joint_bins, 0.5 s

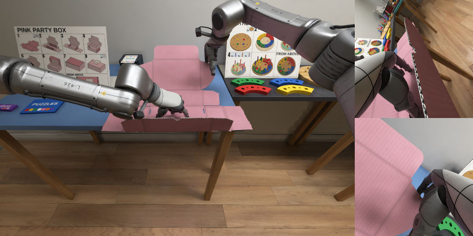R joints 94 44 -71 56 -102 71 -146, 809 -140 920, -5 0 -100, 100 0 -5, 77, tips 6 -30 124, 17 79 124, 7 47 80, -11 43 71. L joints 94 57 -95 127 58 -36 22, 581 20 813, 32 3 -95, -18 98 -2, 73, tips 9 10 133, 16 -112 134, 6 -47 80, -11 -44 72. Torso joints 499. Base. Head 0 41. Camera 139 0 1205, 75 0 -66, 0 -100 0

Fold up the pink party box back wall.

141 155 131 182 134 152 157 187 128 128 128 128 128 128 128 128 128 128 128 128 128 128 128 128 128 128 128 143 128 128 128 128 128 128 128 128 128 128 128 128 128 128 128 128 128 128
